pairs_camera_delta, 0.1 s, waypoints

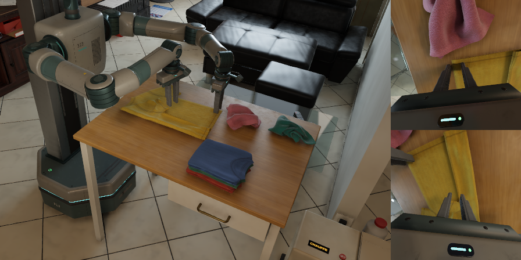R -102 -127 1564, -2 73 69, -74 45 -50, 26. L 106 -104 1687, -8 79 61, -38 55 -75, 32. Base. Camera 1728, 7 -78 -62

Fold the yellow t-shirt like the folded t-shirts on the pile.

R: position x=-34 y=-29 z=+41 rotation rx=-0.5 ry=+0.8 rz=+2.0 grip=+3 | L: position x=+0 y=+2 z=+2 rotation rx=+0.2 ry=+0.1 rz=+0.0
